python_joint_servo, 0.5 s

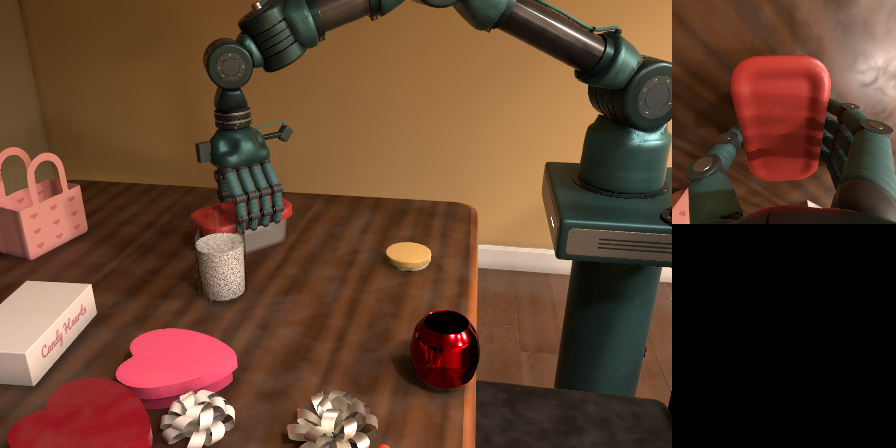R joints -24 57 61 -3 64 -112, 688 304 68, -2 2 -100, -75 66 3, 92, tips 0 -58 144, 35 53 147, 12 53 147, -12 53 146, -35 53 147. Camera 316 1294 508, 19 -89 -41, -98 -20 -2
arm.servo_j([-0.411, 0.987, 1.058, -0.059, 1.111, -1.955])
arm.gripper.move(0.092)
arm.move_thumb(0.000, -0.058, 0.144)
arm.move_index(0.035, 0.053, 0.147)
arm.move_middle(0.012, 0.053, 0.147)
arm.move_ring(-0.012, 0.053, 0.146)
arm.move_little(-0.035, 0.053, 0.147)

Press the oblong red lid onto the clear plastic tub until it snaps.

arm.servo_j([-0.412, 0.990, 1.062, -0.057, 1.103, -1.955])
arm.gripper.move(0.077)
arm.move_thumb(0.000, -0.037, 0.145)
arm.move_index(0.035, 0.044, 0.147)
arm.move_middle(0.012, 0.044, 0.147)
arm.move_ring(-0.012, 0.044, 0.147)
arm.move_little(-0.035, 0.044, 0.148)
